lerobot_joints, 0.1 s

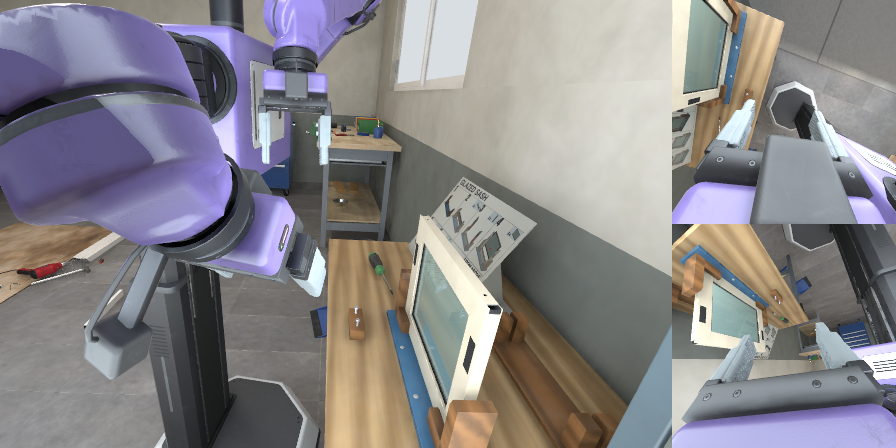R joints 93 129 84 124 -15 -105 -56, 259 -400 330, 9 70 -70, -99 14 1, 85. L joints 135 -3 85 112 -40 -66 55, 224 -166 401, 8 -25 -96, -96 -29 0, 79. Torso joints 836. Base. Camera 353 -678 496, -11 92 -37, 99 13 5
{"right_j1.pos": 92.6, "right_j2.pos": 129.2, "right_j3.pos": 84.3, "right_j4.pos": 124.2, "right_j5.pos": -15.0, "right_j6.pos": -105.0, "right_j7.pos": -55.9, "right_grip.pos": 91, "left_j1.pos": 135.2, "left_j2.pos": -3.3, "left_j3.pos": 85.4, "left_j4.pos": 112.3, "left_j5.pos": -40.1, "left_j6.pos": -66.0, "left_j7.pos": 55.0, "left_grip.pos": 84, "t1.pos": 836.1, "forward.pos": 0.0, "left.pos": 0.0, "turn_left.pos": 0.0}

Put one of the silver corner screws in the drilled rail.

{"right_j1.pos": 93.3, "right_j2.pos": 118.8, "right_j3.pos": 83.1, "right_j4.pos": 120.2, "right_j5.pos": -20.5, "right_j6.pos": -102.3, "right_j7.pos": -56.0, "right_grip.pos": 91, "left_j1.pos": 132.3, "left_j2.pos": -3.0, "left_j3.pos": 81.1, "left_j4.pos": 114.2, "left_j5.pos": -44.1, "left_j6.pos": -63.3, "left_j7.pos": 52.6, "left_grip.pos": 42, "t1.pos": 836.0, "forward.pos": -0.1, "left.pos": 0.0, "turn_left.pos": 0.0}
